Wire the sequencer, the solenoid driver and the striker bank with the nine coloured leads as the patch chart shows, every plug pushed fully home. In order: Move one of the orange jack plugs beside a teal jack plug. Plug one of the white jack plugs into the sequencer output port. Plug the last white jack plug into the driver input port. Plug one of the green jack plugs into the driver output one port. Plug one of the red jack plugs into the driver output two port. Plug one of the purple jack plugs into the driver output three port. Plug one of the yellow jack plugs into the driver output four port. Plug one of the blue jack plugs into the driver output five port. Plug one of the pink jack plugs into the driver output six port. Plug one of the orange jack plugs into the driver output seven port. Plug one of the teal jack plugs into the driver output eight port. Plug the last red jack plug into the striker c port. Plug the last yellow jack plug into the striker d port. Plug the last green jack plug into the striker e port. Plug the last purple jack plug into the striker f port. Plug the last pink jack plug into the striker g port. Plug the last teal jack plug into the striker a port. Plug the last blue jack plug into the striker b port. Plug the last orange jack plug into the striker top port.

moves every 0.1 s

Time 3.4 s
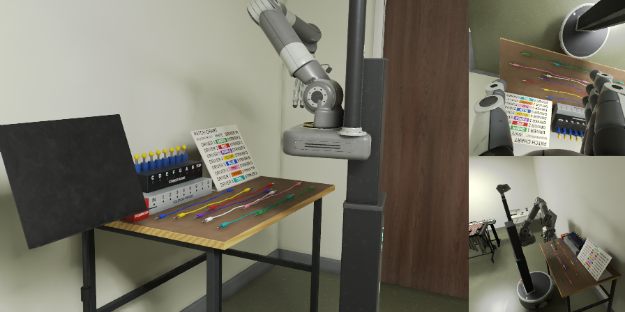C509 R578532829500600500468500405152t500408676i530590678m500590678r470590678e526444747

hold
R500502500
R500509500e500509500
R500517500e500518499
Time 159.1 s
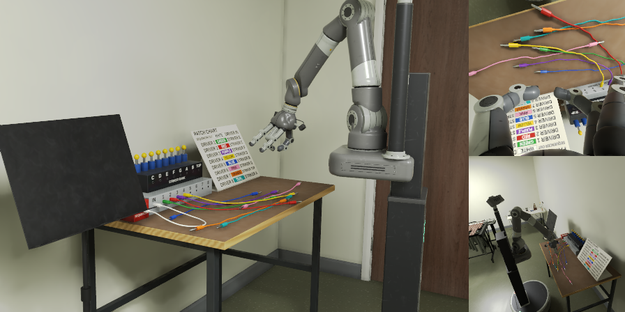C509 R546581813472595511426486434024t500475658i530622659m500522660r470625657e612446752

R503483489499524500500
R497491495498524498500
R492499499496524497500
R487508504495523497500
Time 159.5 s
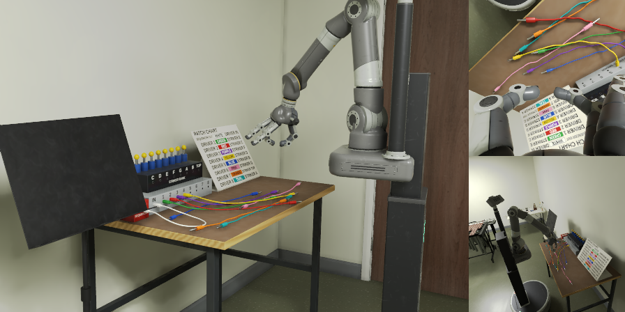C509 R545576810479596518407486466024t500475658i530622659m500522660r470625657e613445746

R483515508494523497500
R479521513494523497500
R476527517494523498500
R475533520493523499500
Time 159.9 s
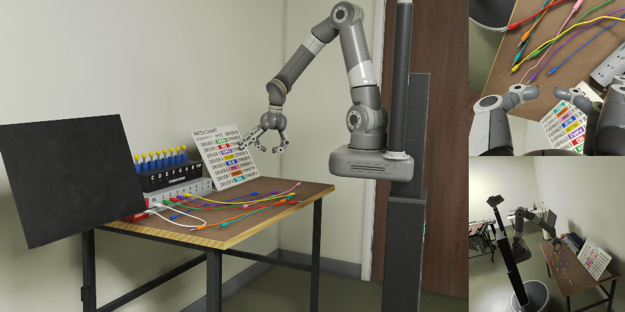C509 R537585815490598514401489502024t500475658i530622659m500522660r470625657e602450762

R474538522493523499500
R475542524494522500500
R476545524495521501500
R480546521495517502500
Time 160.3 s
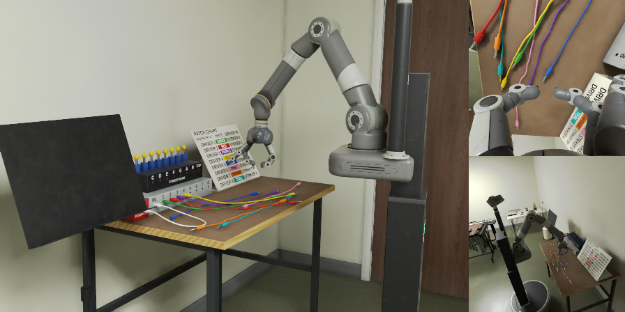C509 R526604825495600506407493536024t500475658i530622659m500522660r470625657e585463781

R485544518496512502500
R491534512499506502500
R496523505500502501500
R499510501
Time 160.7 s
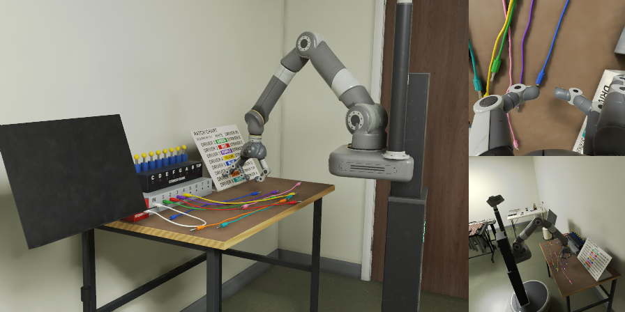C509 R521619831495600503412494547024t500475658i530622659m500522660r470625657e576475791

hold
R500500500
hold
hold
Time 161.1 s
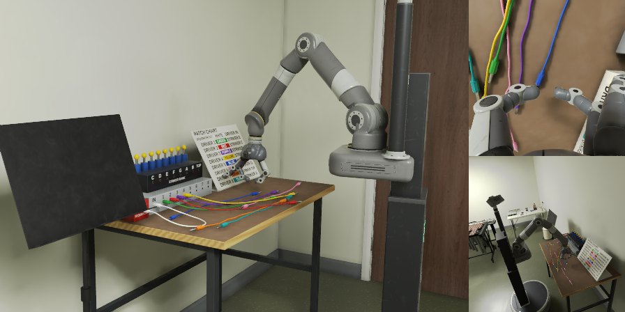C509 R521620831494600503412493547024t500475658i530622659m500522660r470625657e576475791

hold
R503502497500506501500
R505506494500512500500
R505510494500516500500
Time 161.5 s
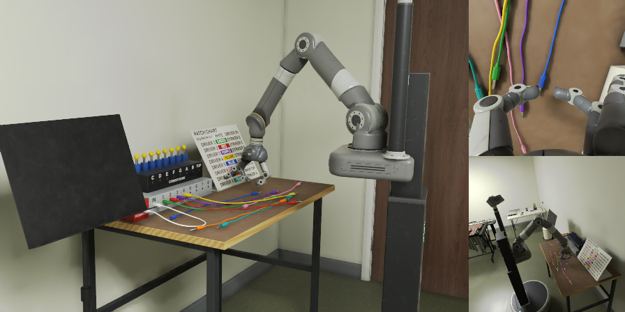C509 R522622829494600504418493557024t500475658i530622659m500522660r470625657e575475790

R504514496500518500500
R503518497500515500500
R501521498500509500500
R501519500
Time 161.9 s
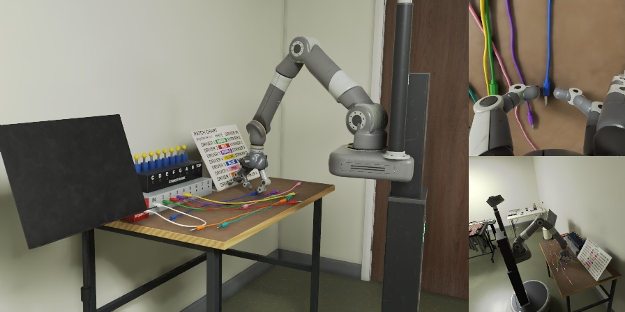C509 R523630828495600504431493572024t500475658i530622659m500522660r470625657e570478790

R500515500t500504500i500503498m500496500
R500510500501500500500t500505500m500495500
R500506500m500495500
R500503500t500504500m500495500
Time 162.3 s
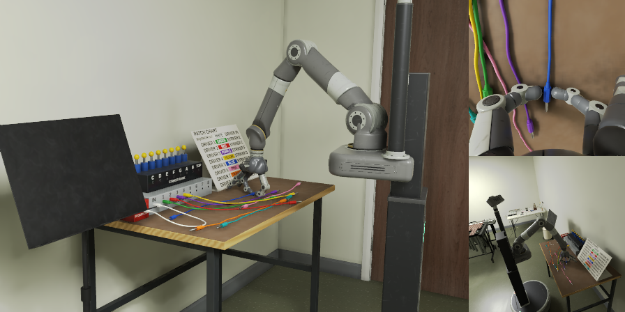C509 R523634828495600505431493572015t500479658i530624657m500518660r470625657e567481791

Rt500503500m500495500
Rt500503500m500495500
Rt500504500m500495500
Rt500499500m500499500
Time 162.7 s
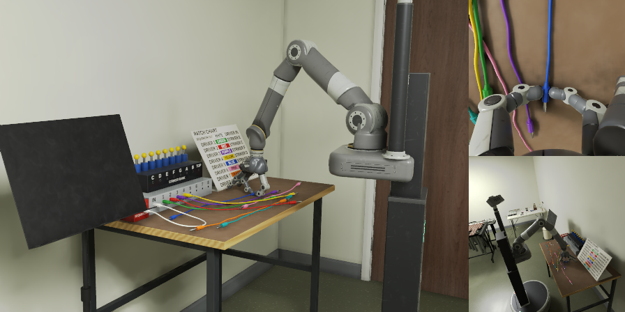C509 R523634828495600505431493572009t500482658i530625657m500514661r470625657e567481791

R500500500t500506496i500497503m500489494r500497503
R500491500t500513492i500493506m500479486r500493506
R500480500t500518489i500493506m500472481r500493506
R500473500i500492506m500475483r500492506
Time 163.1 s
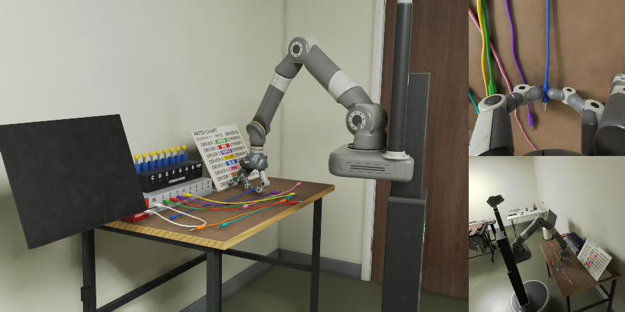C509 R523628828495600505431493572005t500483657i530618662m500511659r470618662e569479789

R501473500t500515492i500492506m500477485r500492506
R500484500t500515491i500492506m500476484r500492506
R500495500t500516491i500492505m500475483r500492505
Ri500492505r500492505
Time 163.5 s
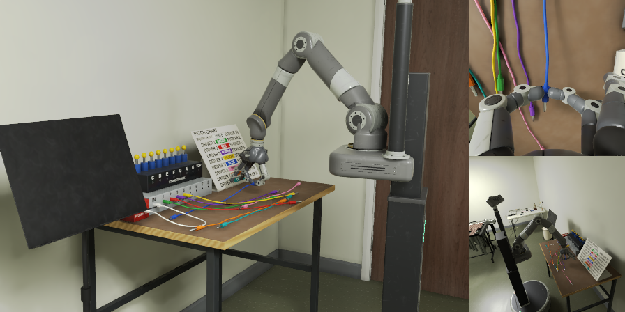C509 R523623828495600505431493572005t500483657i530609669m500511660r470609669e572474787

Rt500516490i500492505m500474482r500492505
R499497499i500492505r500492505
R496486496t500516490i500493504m500473481r500492504
R493472494
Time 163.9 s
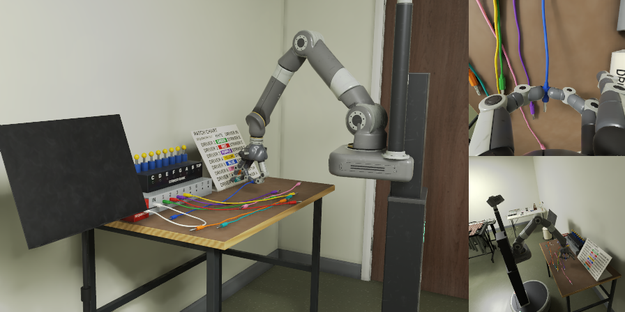C509 R522618827495600505431493572005t500483657i530600674m500511660r470599675e573473785

R494456495
R498444499i500498501r500497501
R503440506500498500500
R508440512501496499500
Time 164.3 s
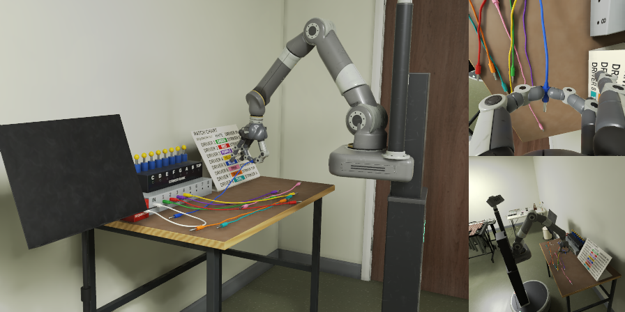C509 R522594828494600506429491570005t500483657i530598675m500511660r470595676e582462776

R512442517503490497500
R515444520505485497500
R517447523506482497500
R520449525507481497500
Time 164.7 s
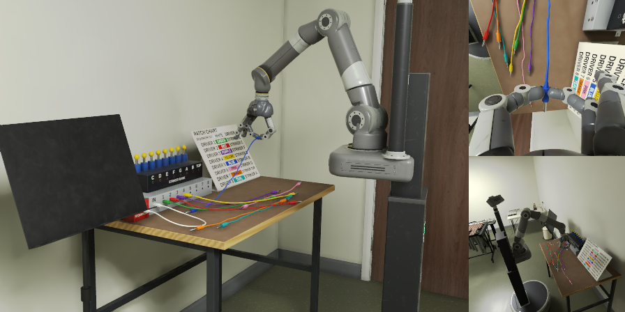C509 R529570837495599514415489551005t500483657i530598676m500512660r470595676e593454768

R522451527507481497500
R524452529507481497500
R526454531507481498500
R527456532508482500500
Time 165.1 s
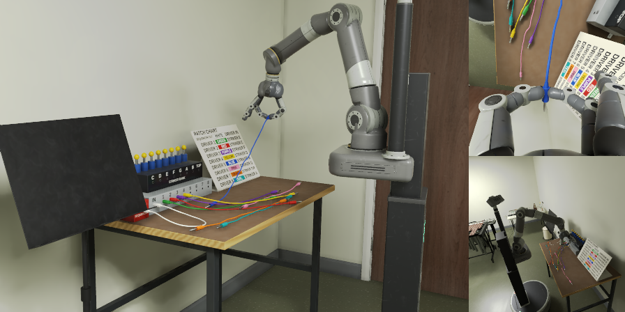C509 R540549851492597523403487522005t500483657i530598676m500512660r470595676e602450762

R528458532508483500500
R528461532507483500500
R528465532506483501500
R527468532506484502500
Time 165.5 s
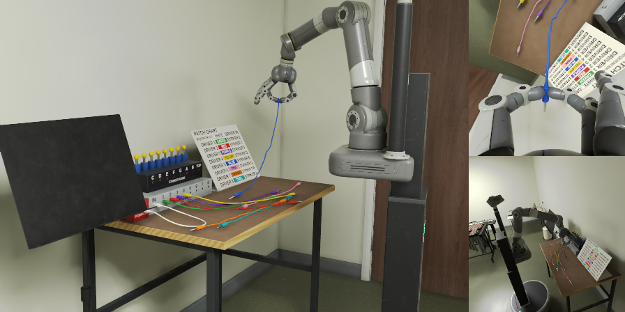C509 R552532865484594530401484495005t500483657i530598676m500512660r470595676e609448759

R527470530506485502500
R526472529506485502500
R525475528506485503500
R525478528506486503500
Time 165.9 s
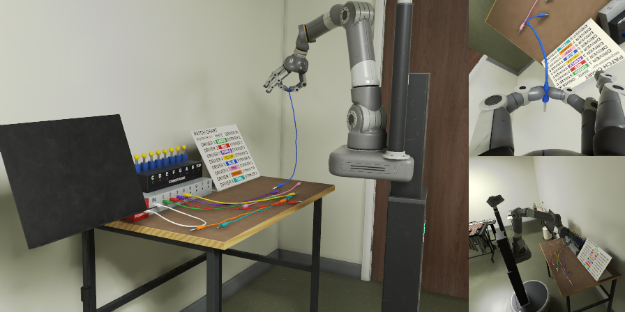C509 R563520878473590533406482471005t500483657i530598676m500512660r470595676e613448761

R524480527505486503500
R523481526504487503500
R523483525504489503500
R523485525503491503500
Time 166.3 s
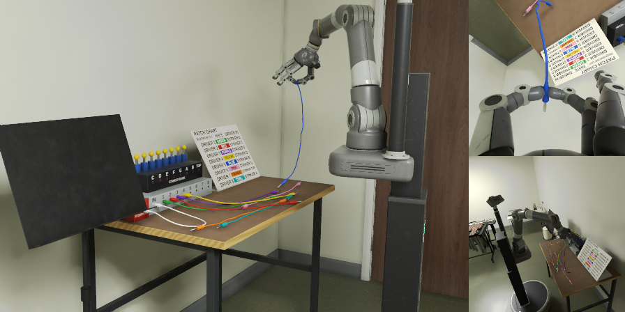C509 R573512889463587532414481453005t500483657i530598676m500512660r470595676e616450768

R523485525502494502500
R521487524501497501500e509509522
R515491517
R507494508
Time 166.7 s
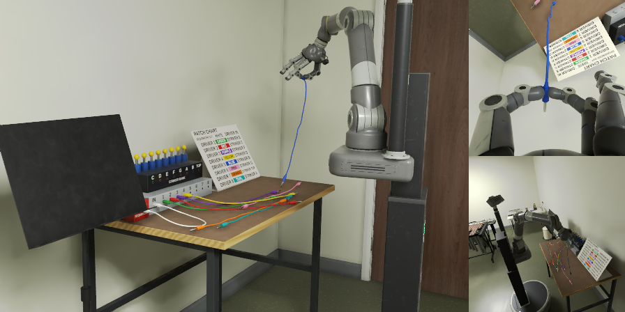C509 R581507898460586531416480449005t500483657i530598676m500512660r470595676e619454778

R491498494
R477501482
R471502477
R472503476
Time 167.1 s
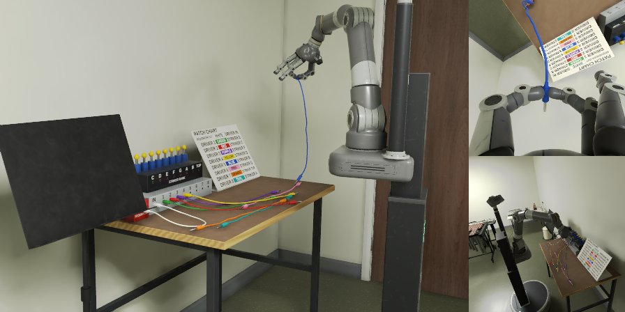C509 R571507890460586532416480449005t500483657i530598676m500512660r470595676e617452773

R472505477
R472505477
R471506477500500500500
R472507477
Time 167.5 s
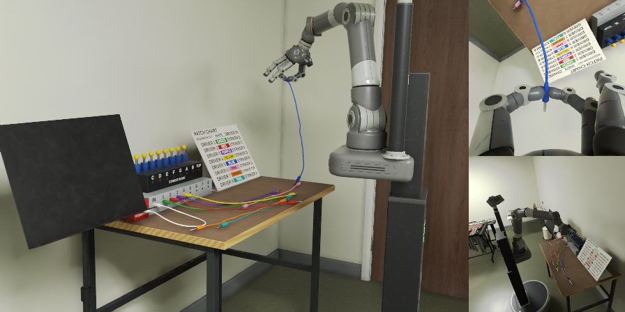C509 R559510880460586532416480449005t500483657i530598676m500512660r470595676e615449764

R472508477
R472509477
R471511476499499500500
R470512475
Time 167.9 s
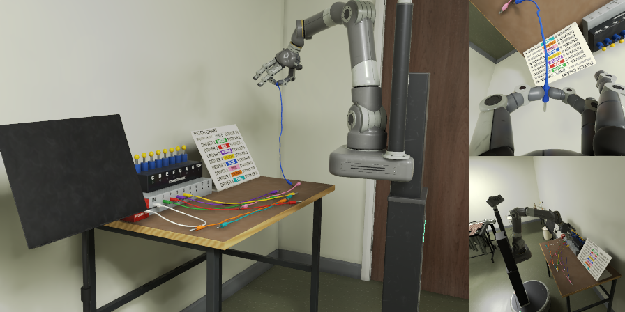C509 R546515870460586531417480449005t500483657i530598676m500512660r470595676e614447759

R470513475499498500500
R469514474498498501500
R468516474497498501500
R468518473497497500500
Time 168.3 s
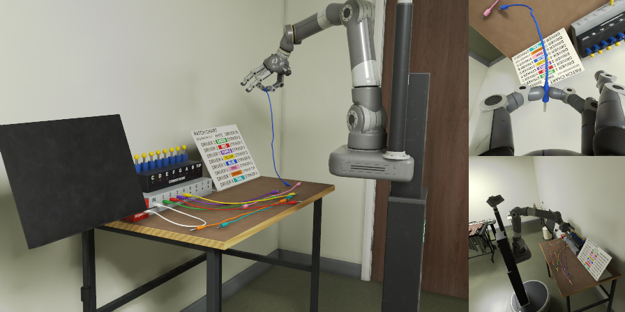C509 R532521858459587528418478447005t500483657i530598676m500512660r470595676e612447756

R467520472496496500500
R466522471496496501500
R466524470496496501500
R466527468495495501500
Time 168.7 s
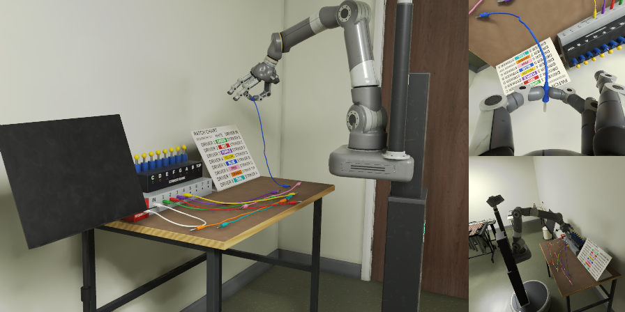C509 R517532845457588520422474444005t500483657i530598676m500512660r470595676e609448757

R465530468494494501500
R464534467494494500500
R465536466495495500500
R466537465495494501500
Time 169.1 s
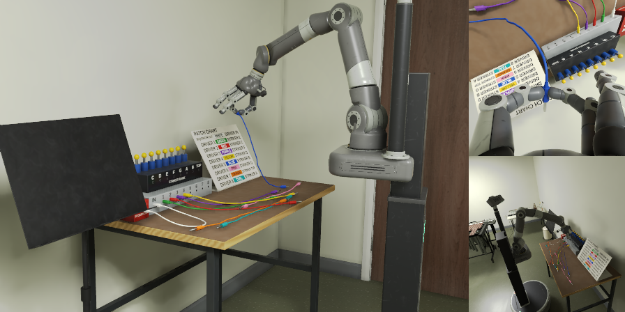C509 R501547830455589508427469440005t500483657i530598676m500512660r470595676e603450763

R469539465494493501500
R471541467494493501500
R473543468493493501500
R475545467493493500500
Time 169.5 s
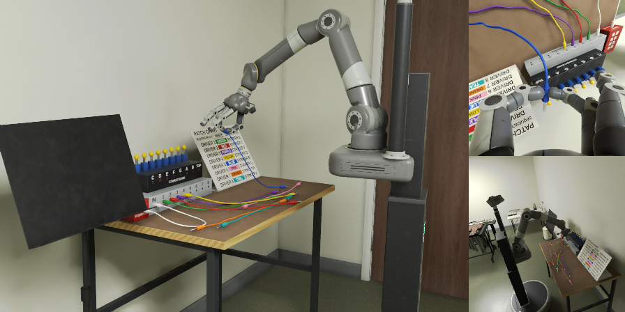C509 R489566815455589494433462436005t500483657i530598676m500512660r470595676e594455771

R478546468493493500500
R480548469493492500500
R482549471493491500500
R485551472492490500500
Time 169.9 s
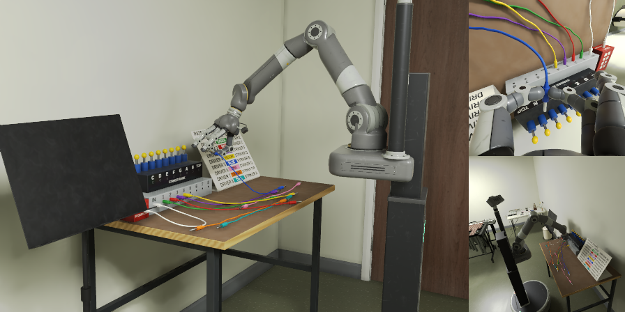C509 R480588800458588479442456432005t500483657i530598676m500512660r470595676e583465783

R488552473491489500500
R490554475490488499500
R492555480489487499500e473551533
R492554484488486499500e467552522
